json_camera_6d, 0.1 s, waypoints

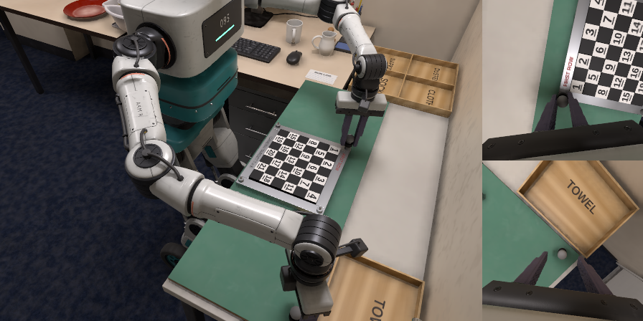R 116 298 703, 1 69 72, 14 71 -69, 76. L 334 -60 1066, 1 70 72, -99 -8 9, 26. Base. Camera 788, -1 -69 -72
{"right": {"position": [0.116, 0.298, 0.703], "rotation": [0.990, -0.103, 0.092, 0.138, 0.712, -0.689], "gripper": 0.076}, "left": {"position": [0.334, -0.060, 1.066], "rotation": [-0.123, 0.714, -0.690, -0.992, -0.084, 0.090], "gripper": 0.026}, "base": [0.000, 0.000, 0.000]}

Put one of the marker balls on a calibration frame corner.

{"right": {"position": [0.116, 0.298, 0.703], "rotation": [0.990, -0.103, 0.092, 0.138, 0.712, -0.689], "gripper": 0.076}, "left": {"position": [0.334, -0.059, 1.067], "rotation": [-0.112, 0.716, -0.689, -0.994, -0.075, 0.084], "gripper": 0.021}, "base": [0.000, 0.000, 0.000]}
